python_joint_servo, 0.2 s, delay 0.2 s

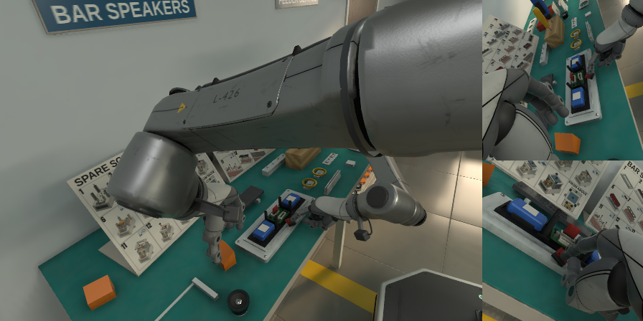R joints 65 -7 -102 88 21 -107 131, 477 205 12, 25 -5 -97, 94 -23 26, 0, tips 27 85 102, 31 119 131, 6 44 70, -10 41 63. L joints 84 89 -96 88 144 -63 -81, 566 486 218, 0 0 -100, -21 98 0, 66, tips 12 -10 134, 26 -92 135, 7 -92 135, -11 -44 71. Torso joints 705. Base. Camera 347 744 565, 48 -73 -49, -86 -49 -11
right.servo_j([1.137, -0.130, -1.789, 1.527, 0.359, -1.867, 2.286])
right.gripper.move(0.000)
right.move_thumb(0.027, 0.085, 0.102)
right.move_index(0.031, 0.119, 0.131)
right.move_middle(0.006, 0.044, 0.070)
right.move_ring(-0.010, 0.041, 0.063)
left.servo_j([1.458, 1.559, -1.670, 1.540, 2.510, -1.094, -1.408])
left.gripper.move(0.066)
left.move_thumb(0.012, -0.010, 0.134)
left.move_index(0.026, -0.092, 0.135)
left.move_middle(0.007, -0.092, 0.135)
left.move_ring(-0.011, -0.044, 0.071)
torso.move(0.705)
base.move(0.000, 0.000, 0.000)

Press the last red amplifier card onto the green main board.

right.servo_j([1.150, -0.114, -1.801, 1.551, 0.372, -1.840, 2.282])
right.move_thumb(0.027, 0.086, 0.102)
right.move_index(0.031, 0.113, 0.133)
right.move_middle(0.006, 0.044, 0.069)
left.servo_j([1.459, 1.558, -1.670, 1.538, 2.510, -1.096, -1.408])
